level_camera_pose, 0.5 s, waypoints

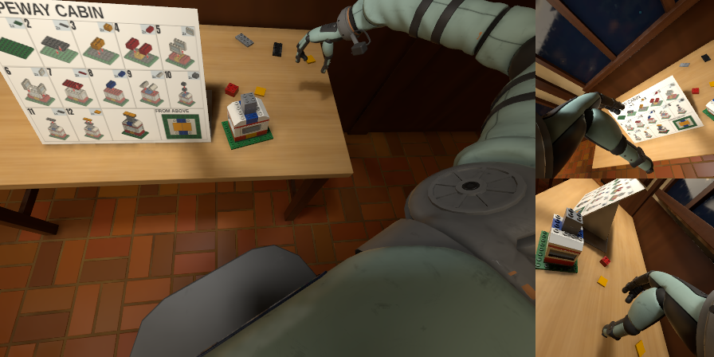R 163 425 534, 0 100 0, -89 0 46, 52, tips 13 4 105, 17 76 106, 4 61 100. L -186 90 247, 0 100 0, 49 0 -87, 81, tips 13 10 103, 18 -89 104, 3 -90 105. Base. Head -30 55. Camera 1268, 10 91 41, 99 -11 0
R541606383500600500411500546052t500500500i500500500m500500500 L453522312500600500549500413081t500500500i500500500m500500500 B500500500 E500500

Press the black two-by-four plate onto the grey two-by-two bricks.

R541606383500600500411500546061t500486498i496512498m501476464 L453523312 E501500
